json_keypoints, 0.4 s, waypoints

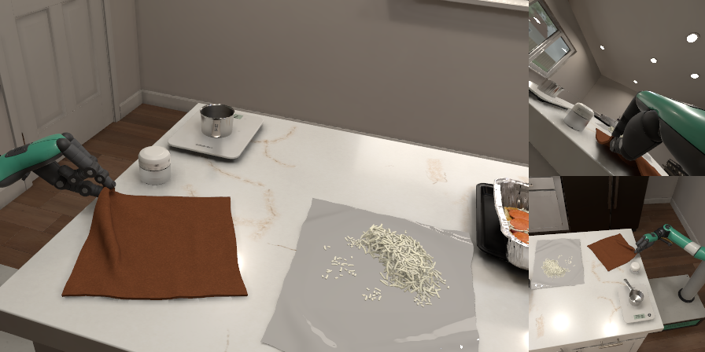R 449 -64 45, 73 29 -62, 57 24 79, 0, tips 21 47 154, 24 68 156, 9 56 79. Camera 904 -684 544, -21 82 -53, 96 29 7
{"arm": {"points": [360.7, -98.8, 119.1, 442.9, -66.1, 37.3, 454.3, -61.4, 53.1], "thumb": [20.8, 46.7, 153.5], "index": [24.4, 68.0, 155.9], "middle": [8.8, 55.6, 78.9]}}

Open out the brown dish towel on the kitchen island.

{"arm": {"points": [353.6, -101.9, 125.8, 431.1, -71.1, 37.7, 451.7, -62.5, 66.2], "thumb": [21.1, 30.8, 153.2], "index": [22.4, 86.0, 155.3], "middle": [8.8, 53.1, 91.0]}}
